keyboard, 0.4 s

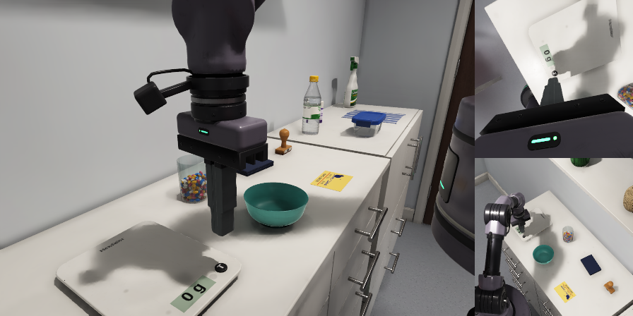R -22 215 345, 0 100 0, -72 0 70, 0. Camera 306, 0 34 94, 100 1 0

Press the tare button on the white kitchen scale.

> a3 f19
